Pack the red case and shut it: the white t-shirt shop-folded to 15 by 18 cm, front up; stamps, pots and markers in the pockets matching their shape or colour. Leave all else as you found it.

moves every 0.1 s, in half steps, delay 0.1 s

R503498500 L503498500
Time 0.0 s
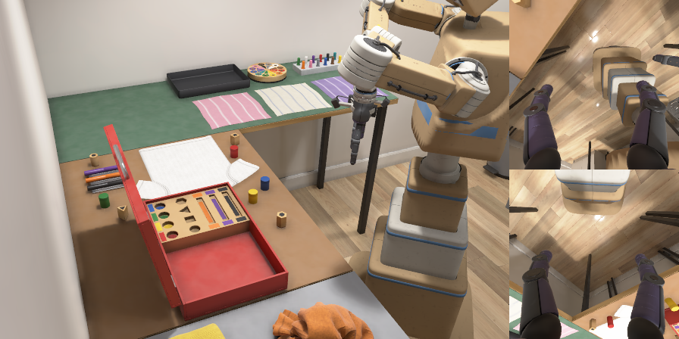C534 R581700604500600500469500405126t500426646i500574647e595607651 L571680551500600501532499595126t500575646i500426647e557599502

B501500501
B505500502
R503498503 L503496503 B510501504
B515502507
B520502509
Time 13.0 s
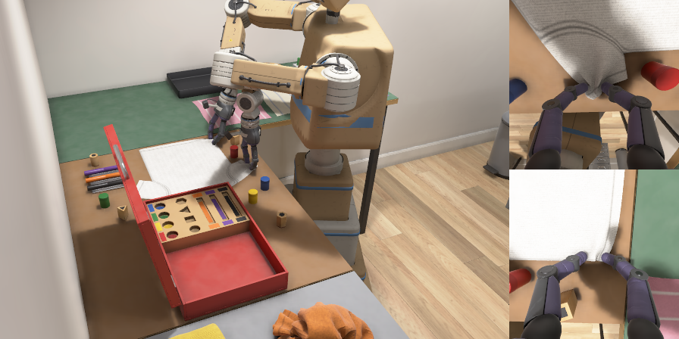C534 R460725637465593485460500592020t500482646i500518646e484626691 L494725596500600500460500592018t500518646i500484647e481626553

Rt500504501 Lt500496500i500505500
Rt500504500i500496500 Lt500496500i500505500
Rt500506500i500495500 Lt500496501i500505500
Rt500506500i500495500 Lt500496501i500505500
R502500499t500505500 Lt500496500i500505500
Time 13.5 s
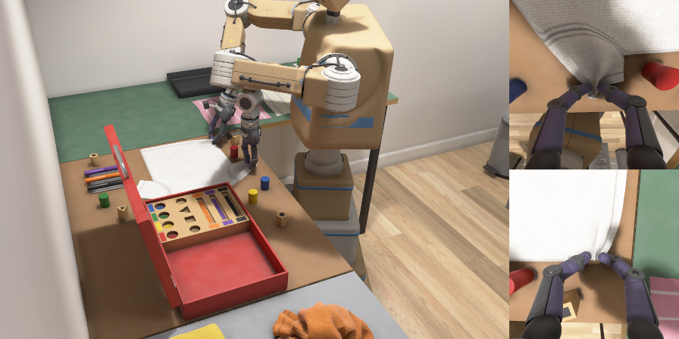C534 R461725636465593485460500592008t500489646i500513646e483626690 L494725596500600500460500592006t500512646i500490647e481626553

Rt500506499i500495500 Lt500494500i500506500
Rt500506499i500495500 Lt500496499i500507499
Rt500506499i500495500 Lt500497499i500504498
Rt500502499i500499499 Lt500493497i500510495
Rt500506497i500493497 Lt500490496i500514494
Rt500509496i500488495
hold
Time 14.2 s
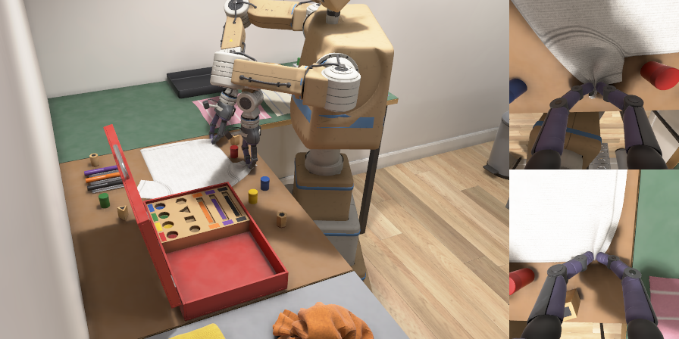C534 R461725636465593485460500592001t500492647i500510647e483626690 L494725596500600500460500592002t500510647i500492648e481626553

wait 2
R500498500502500499500t500513494i500482492 L500494497502500499500t500487494i500519490
R500492500503500497500t500518491i500475488 L499484496t500482491i500526485
R499484498503500495500i500475487 L493468495502500496500t500481491i500527485
R496478495502500493500t500516492i500478490 L489456493502500493500
R493476495502500493500t500511495i500485494 L484454490504500492500
R492474493505500493500t500510496i500488495 L479456486504500492500
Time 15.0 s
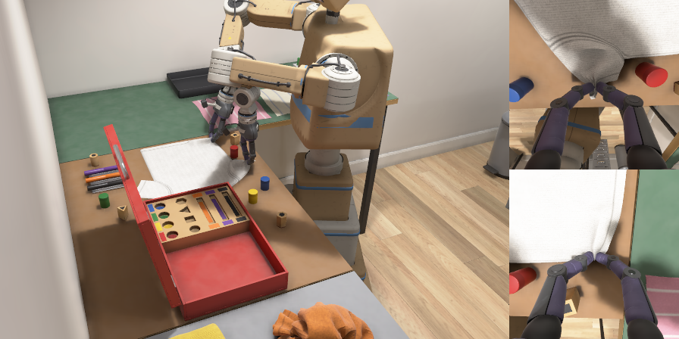C534 R460723636469594486460500592000t500493647i500510646e483624689 L492719595503600502460500592001t500510647i500493647e480622550

R489474493504500492500 L472456484504500492500
R484476493504500492500 L468460482502500493500
R482478491504500492500 L460464479502500493500
R480480491505500493500 L453468476502500493500
R478482489505500493500 L451472475503500495500
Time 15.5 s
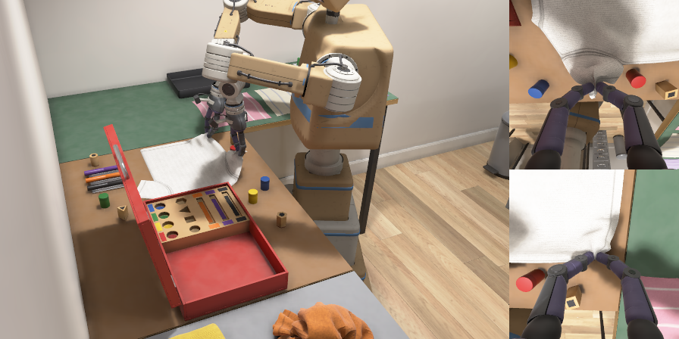C534 R457718635475596489460500592001t500493647i500510647e482619686 L484709591509599504460500592001t500510647i500493647e478615540

R477484488504500492500 L450476473502500493500
R476486489504500492500 L449480475504500492500
R476488489504500492500 L447486476504500492500
R476492489503500495500 L449492475503500495500
R477494488503500495500 L449496475503500495500
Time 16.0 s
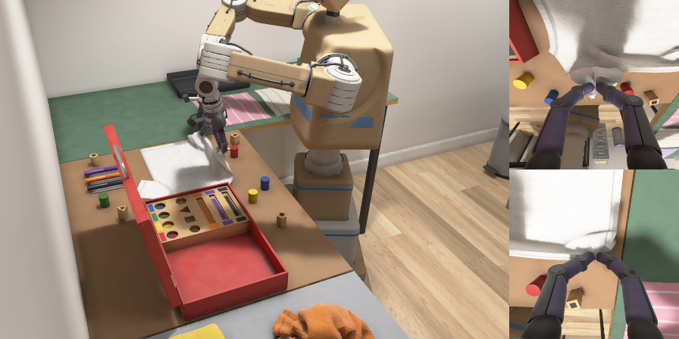C534 R450715633482598492460500592001t500493647i500510647e481617680 L471704586516598507460500592001t500510647i500493647e477612534

R478496489504500492500 L449502475503500495500
R477498490504500492500 L450508476502500493500
R480500491504500492500 L454514478502500493500
R481502492503500495500 L458518480503500495500
R484506493503500495500 L461522480502500496500
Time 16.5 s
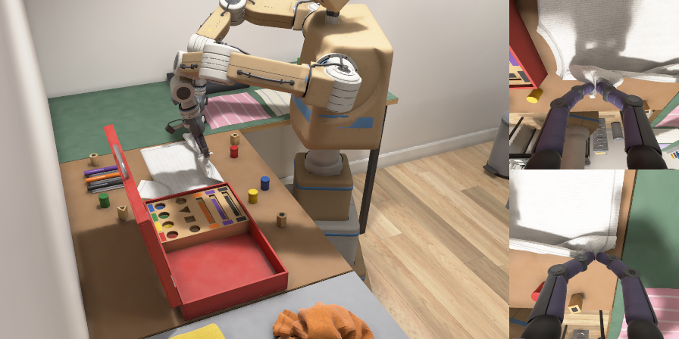C534 R444714630489599495460500592001t500493647i500510647e479617671 L457706580523597510460500592001t500510647i500493647e477615535

R487508493505500493500 L468526482502500496500
R488510494504500492500 L473530486503498495500
R491512495502500493500 L478534489503498495500
R495514497503500495500 L487534493503500495500
R497514497503500495500 L493530495502500496500
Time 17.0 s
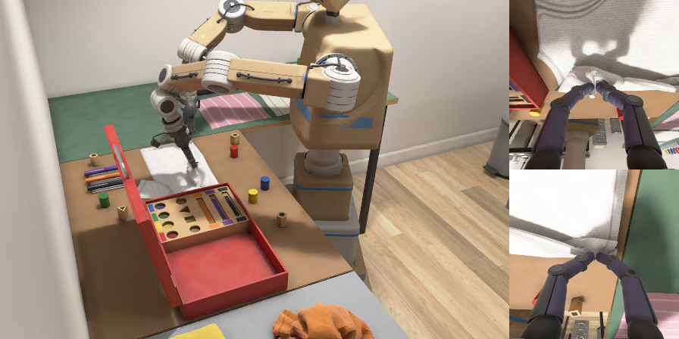C534 R440717628496600498460500592001t500493647i500510647e479621662 L448713576528595513460500592001t500510647i500493647e478624544

R500510497502500496500 L499524496502500499500
R502506499 L503518497502500499500
R503502500502500499500
hold
hold
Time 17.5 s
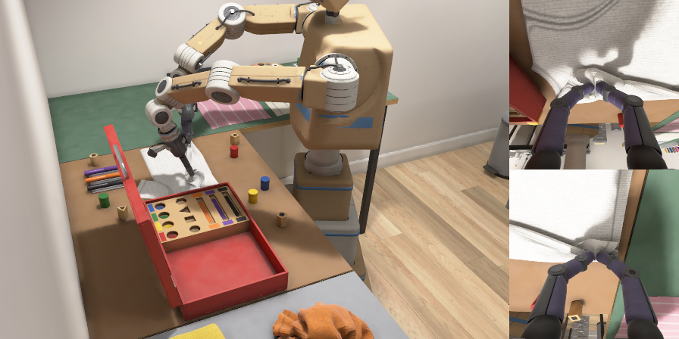C534 R439720628500600500460500591001t500493647i500510647e479624656 L447720575531594514460500592001t500510647i500493647e480632548

hold
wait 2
R505496503 L507498497
hold
hold
R504498502
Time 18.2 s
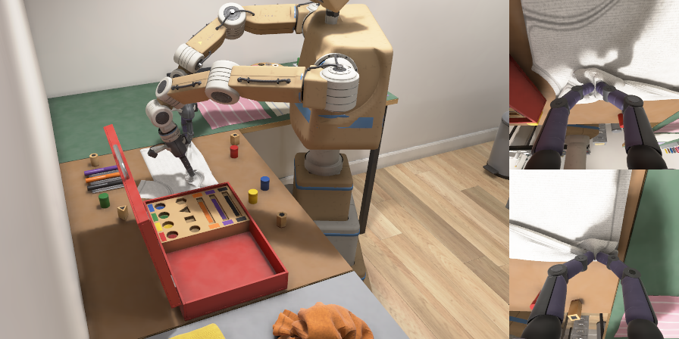C534 R439720628500600500460500591001t500493647i500510647e479624657 L447720575531594514460499592001t500510647i500493647e480631547

hold
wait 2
R510494502 L511484501
R514488504502500499500 L519472505
R521482506502500496500 L529458507
R528482509502500493500 L538450513
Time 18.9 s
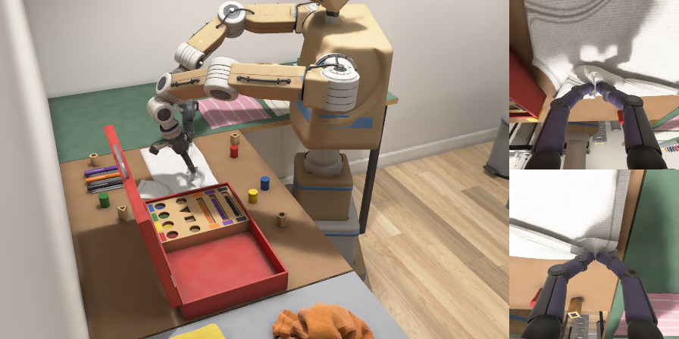C534 R441719629500600501460499591001t500493647i500510647e479623658 L449717576531594514460499592001t500510647i500493647e479628546

R530484512504500492500 L548448515500500497500
R531486513505500491500 L556454519
R530490512504500489500 L562464522502500493500
R529494510506500488500 L563472524504500492500
R525496508506500488500 L559482522504500489500
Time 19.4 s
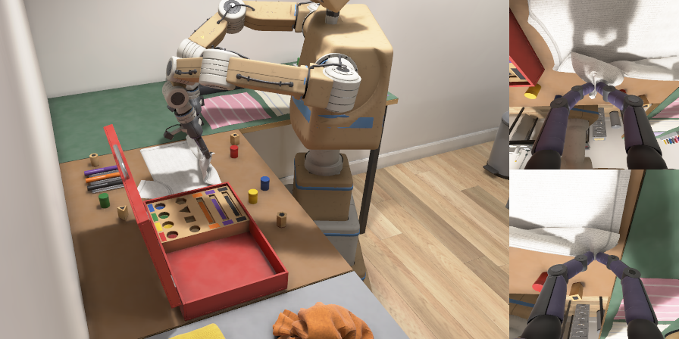C534 R447716632508600504460500591001t500493647i500510647e479620660 L461706581533593515460499592001t500510647i500493647e477618536

R521496506505500491500 L552488520504500489500
R516498507504500492500 L543494515
R512498506 L529496510502500496500
R504498502 L508500501502500496500
R496498498 L491506495
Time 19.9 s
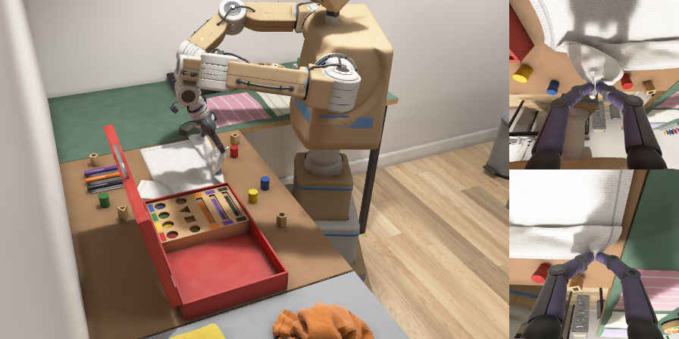C534 R451716633515599507459500591000t500493647i500510647e479621658 L471704585538591517460500592001t500510647i500493647e476618532

R491498495500500503500 L477512488502500496500
R487500493 L472518484502500496500
R482500491498500504500 L469522484502500496500
R482502491 L472526484502500496500
R485506494 L472530484502500496500
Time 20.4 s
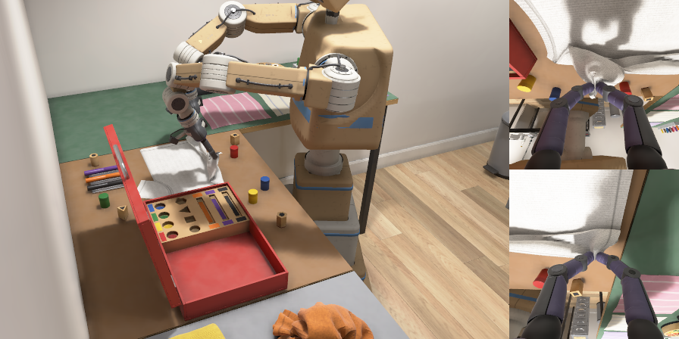C534 R447717632513599506460500591000t500493647i500510647e479622654 L464709582542589518460500592001t500510647i500493647e477621537

R485508494502500499500 L476534486502500496500
R489508496 L480532491503500497500
R492506493502500499500 L487530493503500497500
R496504495502500499500 L491522495
R497502497 L496514495500500500500
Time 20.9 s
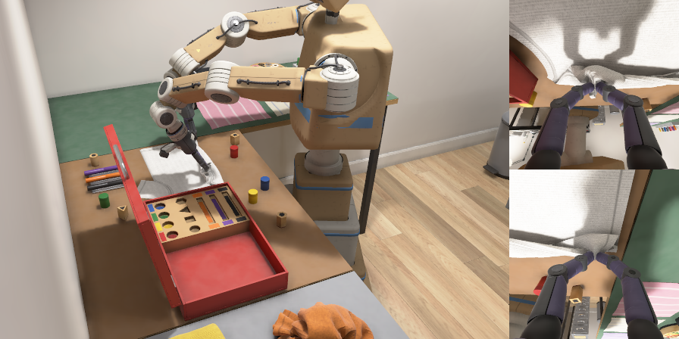C534 R443719630515599507460500591000t500493647i500510647e481627645 L458717580546587520460500592001t500510647i500493647e479631546

hold
L504500499
R507496502500500500500
hold
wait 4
R508496501
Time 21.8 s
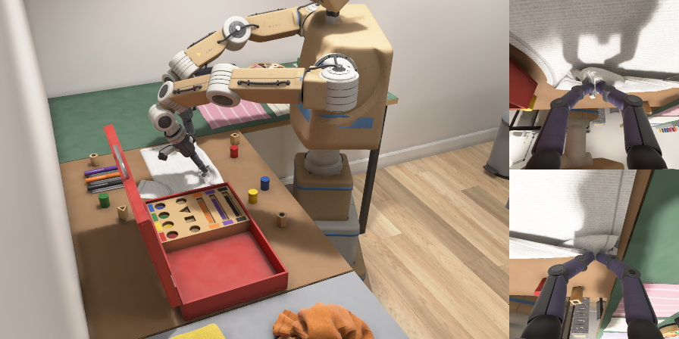C534 R442720630515599507459500591000t500493647i500510647e482630642 L457719580545587520460500592001t500510647i500493647e480633548

hold
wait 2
Rt500509496
Rt500503497i500494496
Rt500490499i500507499
Rt500480499i500516500
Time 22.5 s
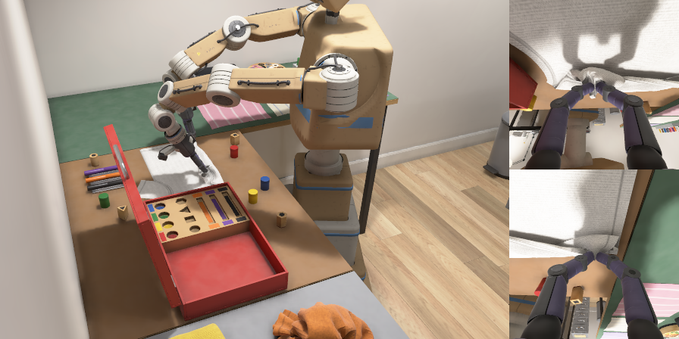C534 R442720629515599507459500591001t500493647i500510647e482629642 L457719579545587520460500592001t500510647i500493647e480633547

Rt500480500i500518501
Rt500488500
hold
hold
hold
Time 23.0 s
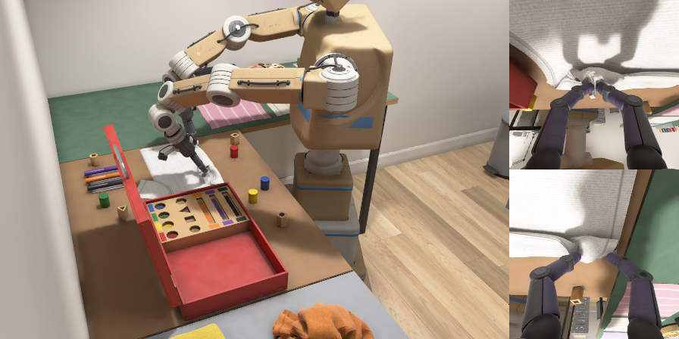C534 R442720629515599507459500591039t500472646i500527647e482629642 L457719579545587520460500592001t500510647i500493647e480633547

hold
hold
R504494502498500504500
R500488500496500508500
R493478498494500512500
R488472494493500516500
